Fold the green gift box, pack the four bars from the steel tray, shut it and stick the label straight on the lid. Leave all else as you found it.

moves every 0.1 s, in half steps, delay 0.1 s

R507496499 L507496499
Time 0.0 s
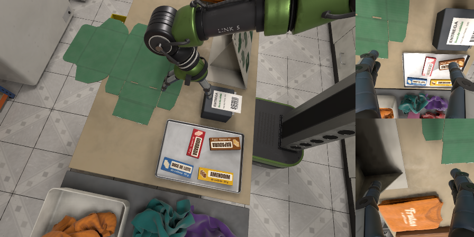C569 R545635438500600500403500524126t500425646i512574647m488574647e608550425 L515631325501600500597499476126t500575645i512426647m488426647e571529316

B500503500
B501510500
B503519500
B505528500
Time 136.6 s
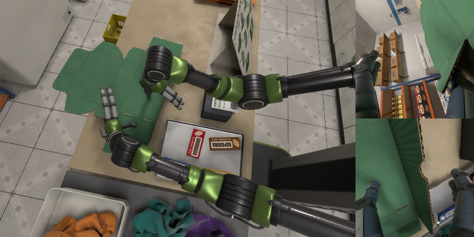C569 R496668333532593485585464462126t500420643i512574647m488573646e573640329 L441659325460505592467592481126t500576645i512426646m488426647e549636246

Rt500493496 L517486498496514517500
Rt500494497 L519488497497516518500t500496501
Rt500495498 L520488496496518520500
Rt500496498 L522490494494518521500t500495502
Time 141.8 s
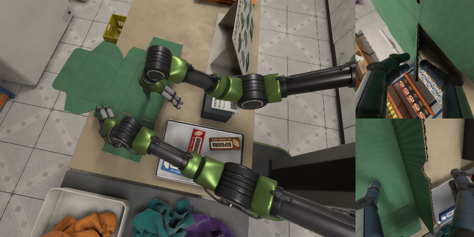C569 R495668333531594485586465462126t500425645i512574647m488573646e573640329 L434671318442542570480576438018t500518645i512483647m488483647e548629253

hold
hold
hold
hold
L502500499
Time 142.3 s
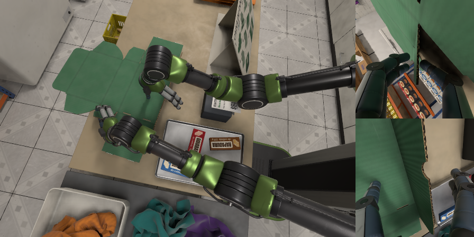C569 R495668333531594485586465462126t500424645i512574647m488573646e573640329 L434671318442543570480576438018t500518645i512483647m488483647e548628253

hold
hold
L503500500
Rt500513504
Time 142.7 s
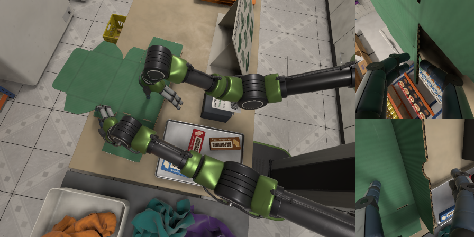C569 R495668333531594485586465462126t500424646i512574647m488573646e573640329 L434671318442542570480576438018t500518645i512483647m488483647e548629253

hold
hold
Lt500495500i500505500m500505500
hold
Lt500495500i500505500m500505500
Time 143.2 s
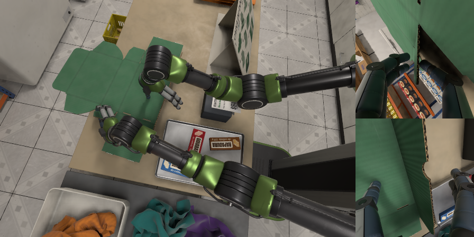C569 R494668333531594485586465462126t500425645i512574647m488573646e573640329 L434671318442543570480576438017t500517645i512484647m488484647e548629253

Rt500513505 Lt500495500i500505500m500505500
Lt500495500i500505500m500505500
Lt500495500i500505500m500505500
Lt500495500i500505500m500505500
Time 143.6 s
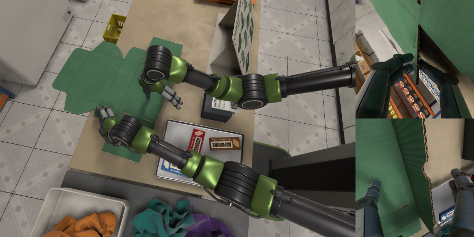C569 R495668333531594485586465462126t500425645i512574647m488573646e573640329 L435671318442543570480576438004t500511646i512490647m488490647e548629253

Lt500495498i500504498m500504498
Lt500484492i500512494m500512494
Lt500475484i500520489m500520489
Lt500472481i500523487m500523487
Lm500523487
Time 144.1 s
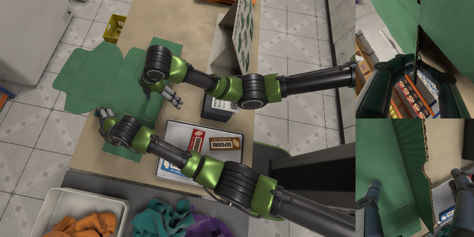C569 R494668333531594485586465462126t500425645i512574647m488573646e573640329 L434671318442542570480576438000t500507644i512493646m488493646e548629253

hold
Lt500474483
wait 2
L503496500490502504500
L504490502478502506500
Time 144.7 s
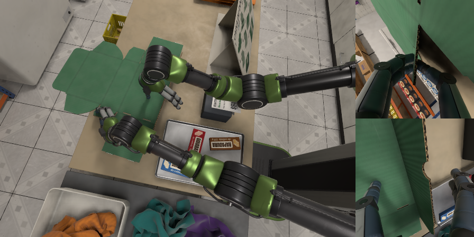C569 R494668333531594485586465462126t500425645i512574647m488573646e573640329 L434671318442543570480575437000t500507644i512493646m488493646e548629253

L505486506472504508500
L507484505471504509500
L508484503475506511500
L511484504481506511500
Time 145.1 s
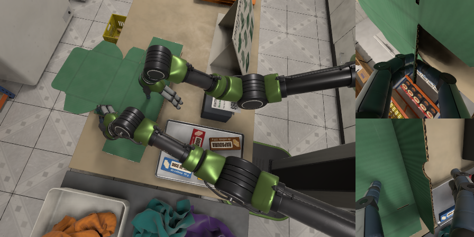C569 R495668333531594485586465462126t500425646i512574647m488573646e573640329 L435669319442550564475563427000t500507644i512493646m488493646e549627256

L511484504484506512500
L513482502485508513500
Rt500511504 L516478500487512516500
L521476497490516519500
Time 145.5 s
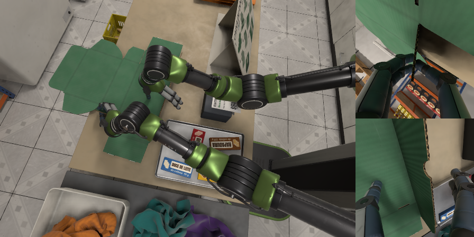C569 R494668333531594485586465463126t500427646i512574647m488573646e573640329 L437667320441553561467553422000t500507644i512493646m488493646e551630257

Rt500509503 L522476494493516517500
L520478493495516512500
Rt500506502 L519480491495514510500
Rt500504501 L519482491495514510500
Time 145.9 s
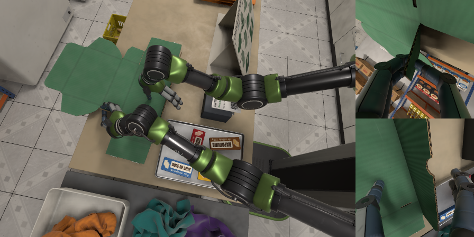C569 R494668333531594485586465463126t500431648i512574647m488573646e573640329 L441664319442550564455545423000t500507644i512493646m488493646e556639255

Rt500502501 L521480490497516508500
Rt500499500 L521482490497518508500
Rt500497499 L521486490497518508500i500524486
Rt500496499 L519488491497516508500
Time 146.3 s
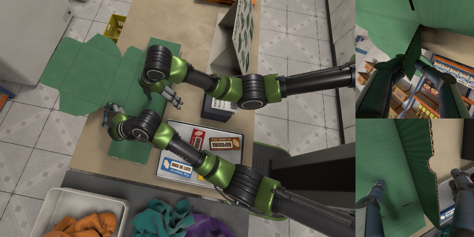C569 R495667333532594485586465463124t500433648i512574647m488573646e573640329 L444662318445549568445540427000t500507644i512493647m488493646e559644253

Rt500494498 L515490493
Rt500493498
Rt500491497 L503494497500504500500
Rt500490496 L502494499
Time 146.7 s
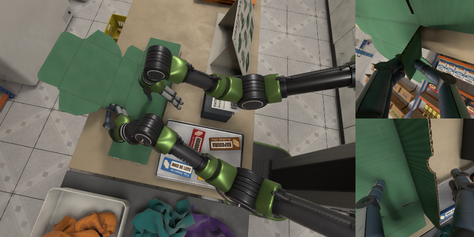C569 R495667332532594485586465464125t500432648i512574647m488573646e573640329 L446662317447548570440537429000t500507644i512492647m488493646e561647251

Rt500489496
Rt500488495 L504492499500500497500
Rt500487495 L511492501498492494500t500475485m500521489
Rt500486494 L518490503495486491500
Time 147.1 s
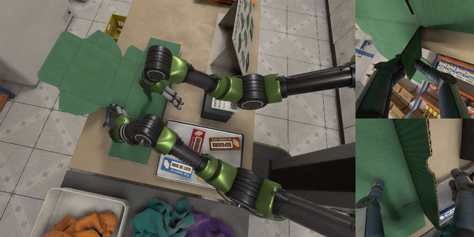C569 R495667332532593485586465464126t500431648i512574647m488573646e573640329 L446662317447548570440537430000t500507644i512492647m488493646e561647250

Rt500486493 L522490504494480490500
Rt500485493 L524488503491480489500
Rt500484492 L524490500489490494500t500476485i500522486
L523490496489502496500
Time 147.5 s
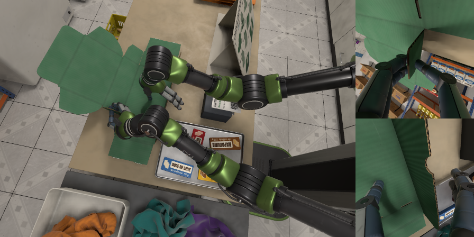C569 R495668332533593485586464463126t500430647i512574647m488573646e573640329 L450661317442553562450536422000t500507645i512494647m488493646e562647253

Rt500483492 L522492494489510499500
Rt500482492 L523494493489512502500
Rt500482491 L523496493489512502500
Rt500481491 L522498494487512500500i500521487m500519490
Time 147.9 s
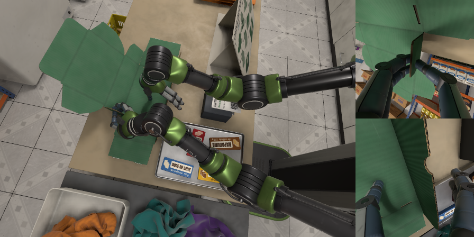C569 R496668332533593485586464463126t500429647i512574647m488573646e573640329 L453660316445557561445531422000t500508645i512494646m488494646e563648254

Rt500481490 L522498494484514500500
Rt500480490 L522500494484514500500
Rt500480489 L522500494484514500500
L522502494484514500500
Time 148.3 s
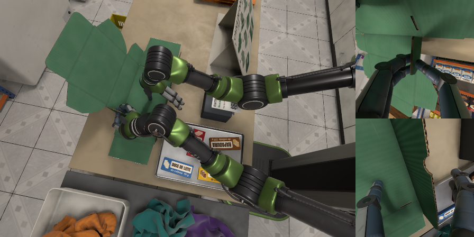C569 R496668332533593485586464463126t500427647i512574647m488573646e573640329 L456660315448561560439523424000t500508645i512493647m488495645e565650253

Rt500480488 L522504494484516500500
L522504492483516502500m500517492
L522506492481516503500
L522508492481516506500
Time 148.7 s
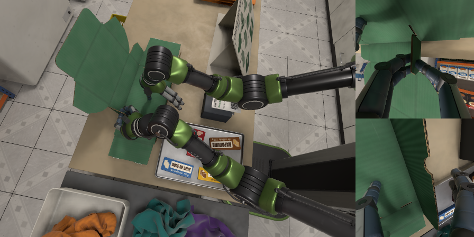C569 R496668332533593485586464463126t500423644i512574647m488573646e573640329 L459661314452565559432515428000t500508645i512493647m488496645e566651252

L523510490481516506500i500524485m500515492
Rt500487493 L522512492481514506500
Rt500488494 L518510493486510502500
Rt500489494
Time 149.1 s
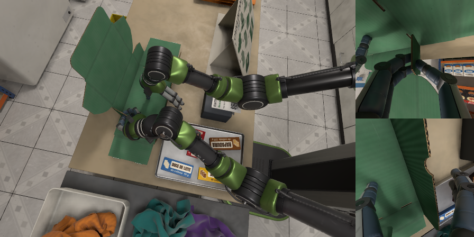C569 R496668332533593485586464463126t500420643i512574647m488573646e573640329 L462662313454569556426504433000t500509645i512492647m488497645e568654251

Rt500491494 Lm500513494
Rt500492495
hold
Rt500493496
